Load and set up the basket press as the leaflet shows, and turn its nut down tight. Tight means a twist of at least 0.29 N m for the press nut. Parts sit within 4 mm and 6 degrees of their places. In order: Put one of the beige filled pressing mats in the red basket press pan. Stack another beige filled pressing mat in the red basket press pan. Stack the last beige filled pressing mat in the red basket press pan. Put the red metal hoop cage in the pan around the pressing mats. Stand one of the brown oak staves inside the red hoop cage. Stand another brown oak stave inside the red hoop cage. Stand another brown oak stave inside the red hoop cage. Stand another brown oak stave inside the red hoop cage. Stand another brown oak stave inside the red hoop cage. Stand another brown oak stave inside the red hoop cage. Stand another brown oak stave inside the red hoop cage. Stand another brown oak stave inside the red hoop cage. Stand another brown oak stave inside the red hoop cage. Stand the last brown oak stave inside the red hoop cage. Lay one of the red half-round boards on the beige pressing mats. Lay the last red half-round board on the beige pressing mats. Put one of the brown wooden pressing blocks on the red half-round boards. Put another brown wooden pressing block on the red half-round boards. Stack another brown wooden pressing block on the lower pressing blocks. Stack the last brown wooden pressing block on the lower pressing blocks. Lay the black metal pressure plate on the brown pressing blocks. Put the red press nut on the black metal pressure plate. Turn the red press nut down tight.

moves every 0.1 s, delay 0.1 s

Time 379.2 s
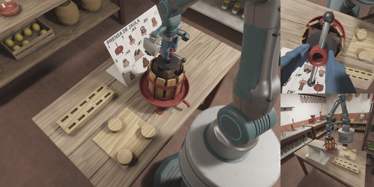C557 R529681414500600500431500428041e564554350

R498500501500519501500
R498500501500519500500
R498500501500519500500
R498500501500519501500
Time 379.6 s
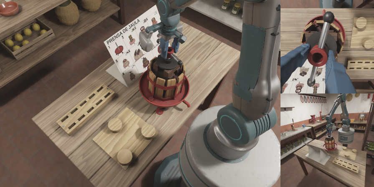C557 R528681415500600500413500450041e564554351

R499500501500519501500
R499500501500518501500
R500500500500515501500
R500500500500511501500
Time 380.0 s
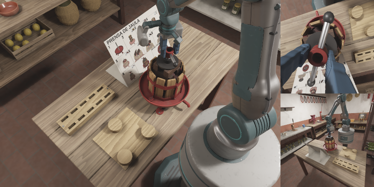C557 R527681416500600500403500475041e563555352

R501500499500506501500
hold
hold
R501500498500504501500
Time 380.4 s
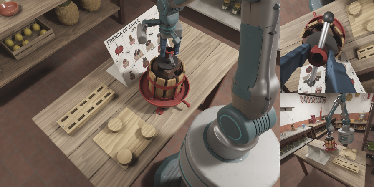C557 R527681417500600500402500482041e563555353

R500500499500508501500
R500499500500513501500
R500499501500517501500
R501500501500519501500
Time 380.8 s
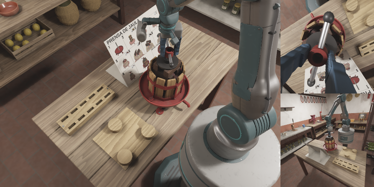C557 R527681417500600500400500497041e563555353

R501499501500519501500
R501499501500519501500
R502499501500520501500
R502499501500520501500
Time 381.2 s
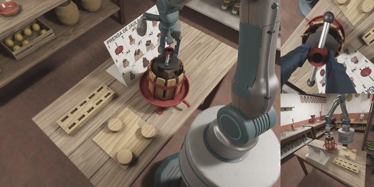C557 R527681419500600500403500525041e563555354

R502498501500519501500
R502498501500519501500
R503498501500519501500
R503498501500519501500
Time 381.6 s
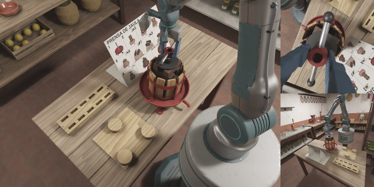C557 R528681420500600500415500552041e563556355

R503498501500519501500
R503498501500519500500
R503498500500519500500
R503498500500519500500
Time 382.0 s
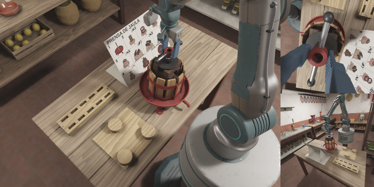C557 R529681421500600500433500574041e563556356

R503498500500519500500
R503498500500519500500
R504498500500519500500
R504498500500519500500
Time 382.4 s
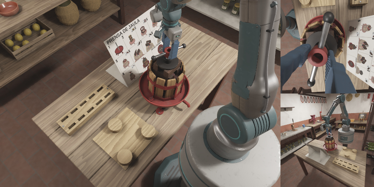C557 R530681422500600500456500590041e563556356

R504498500500518500500
R503498499500514500500
R502498499500510500500
R501498499500506500500
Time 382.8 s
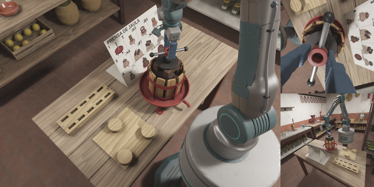C557 R532681422500600500479500598041e564556356

hold
hold
R500499499500500500515
R500499499500500500506
hold
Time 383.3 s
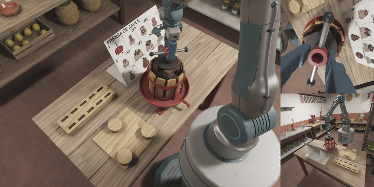C557 R532681423500600500483500598041e564556356

hold
hold
R501498498
hold
hold
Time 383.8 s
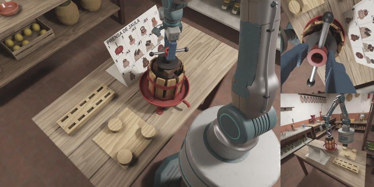C557 R532681423500600500483500598047e564556356

R500499498
R500498498
R500495499
R502490500
R505485500
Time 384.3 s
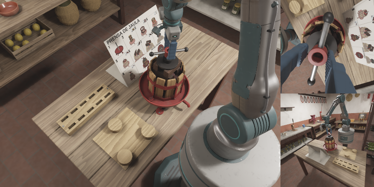C557 R532680423500600500483500598047e564556356

R507483501
R510485504
R512489509500500500460
R513493512500500500460
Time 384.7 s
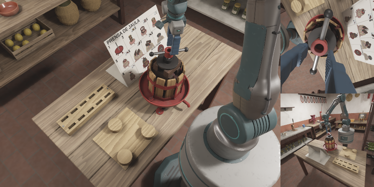C557 R535674424500600500483500598047e566554353

R512497513500500500460
R510500512500500500460
R507503510501500499474
R504505507501500499500
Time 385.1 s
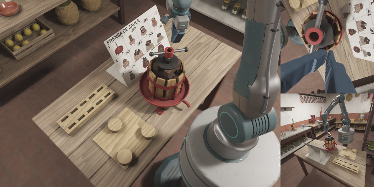C557 R540673430499600499483500598000e568555356

R503508504
R502511501
R501514499
R501513498
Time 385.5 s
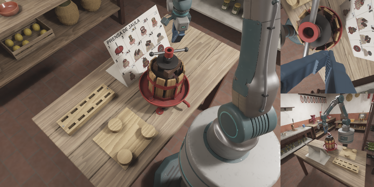C557 R541678432500600500483500598000e567557360

R501511498
R501507497
R500504498
hold
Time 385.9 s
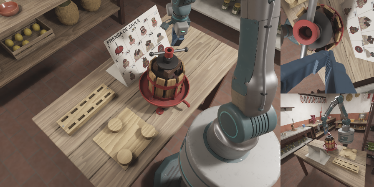C557 R541683432500600500483500598000e566558362

R500500498
R500499498
hold
hold
R503498496500498500500
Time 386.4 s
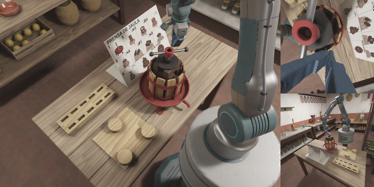C557 R541683432500600500483500598000e566558362

R506498494500497500500
R508499491500496500500
R508499489500496500500
R508499486500494500500
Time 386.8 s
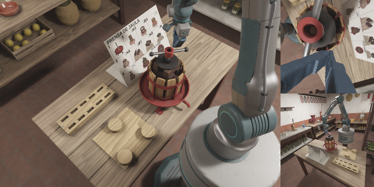C557 R543683430500600500479500598000e567557361

R508498483500493500500
R508499477500492500500
R506499473500491500500
R501499469500489500500
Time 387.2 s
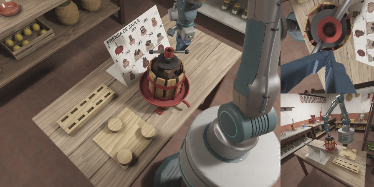C557 R546683424500600500469500595000e569555356

R495499468500488500500
R488500469500489500500
R482499472500489500500
R477499477499488500500
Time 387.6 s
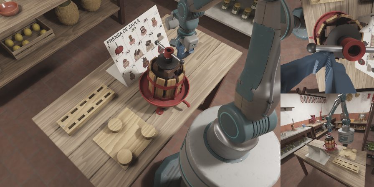C557 R545683411500600501454499589000e570552348

R473499482499488500500
R470500489500489500500
R467500495500489501500
R468499502499489501500
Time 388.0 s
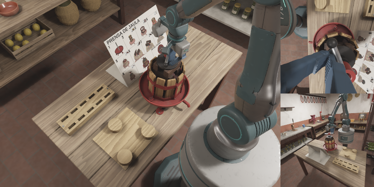C557 R533683404501600500440500580000e567552345

R470499509499489501500
R474499516500488501500
R479499521500488501500
R485499525500489501500
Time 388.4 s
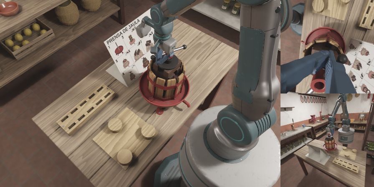C557 R521684407500600500427501568000e560554350

R490500527501489501500
R496500528501489500500
R502499529501489500500
R509499528500488501500
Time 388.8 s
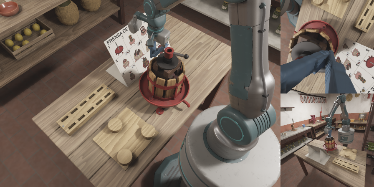C557 R516684419500600500416500555000e556558358

R515500525500488501500
R521499520501489500500
R525499516501489500500
R528499510501489500500
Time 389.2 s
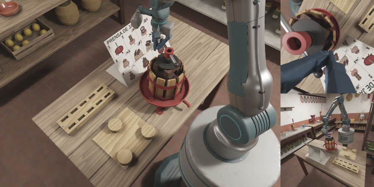C557 R521684430500600499408500540000e557561364

R530499504500489500500
R531499496500488499500
R530499491501488499500
R528499484501489500500
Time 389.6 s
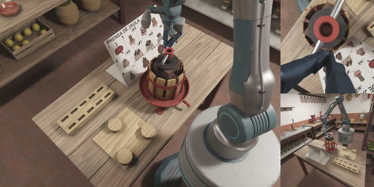C557 R533684433500600499403500523000e563560364

R525499477500489500500
R519499473500489500500
R514499471500489499500
R507498469500488499500
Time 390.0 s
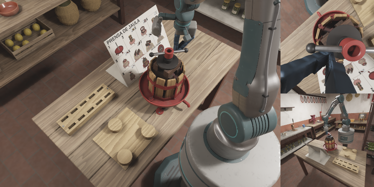C557 R544684425499600500400499507000e568556358

R500498466500488499500
R493498466500489500500
R487498468499489500500
R481499473499489500500
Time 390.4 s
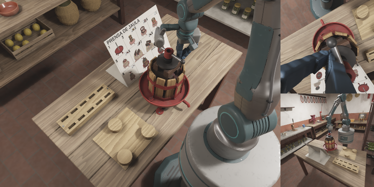C557 R544684411500600501401500489000e570552348

R476500477499489500500
R472499484500488500500
R471499490500488500500
R471499497500489501500
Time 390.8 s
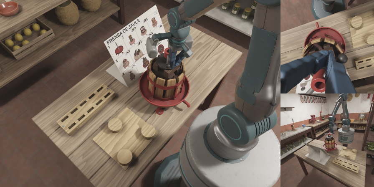C557 R535684402501600500404501473000e568551344

R471499503499489501500
R472500510499488501500
R474500516500488501500
R480499521500489501500
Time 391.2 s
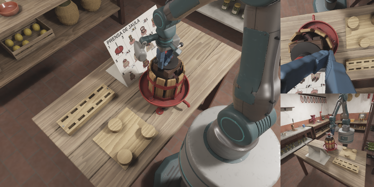C557 R522684403500600500410500456000e562553348

R486498523500489500500
R493499527500489500500
R498500530501489501500
R505500530500489501500
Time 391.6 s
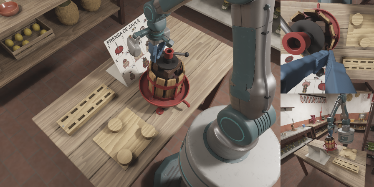C557 R516684413501600500419500442000e557557355

R511499528500488500500
R516499523501489500500
R517499518501491500500
R518499512501492500500
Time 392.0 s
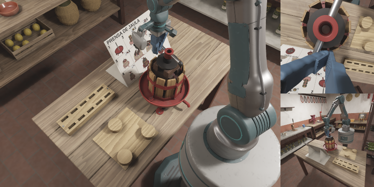C557 R519685425500600499430500429000e557560362

R517499509501493500500
R515499505500495500500
R511499503500496500500
R506499501
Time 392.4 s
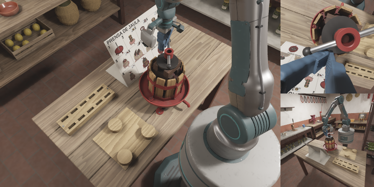C557 R526685430499600500437499422000e560560364

hold
hold
hold
R503499499
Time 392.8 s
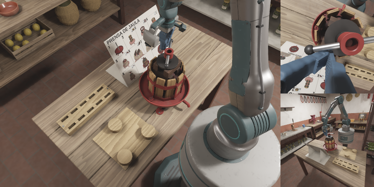C557 R528685431499600500439500421000e560560364

R507499499500499500500
R512499499
R515499498500498500500
R520499495500497499500
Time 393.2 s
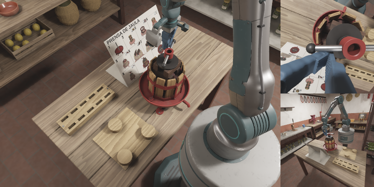C557 R531685431499600500440499420000e561560364

R524499492500497499500
R526499487501497500500
R526499482501497500500
R521498477500497500500
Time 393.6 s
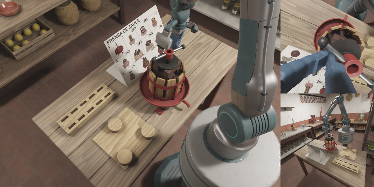C557 R541685428500600500444500417000e566558361

R515498475500496500500
R509498471500496499500
R504499468500496499500
R497499468499496500500
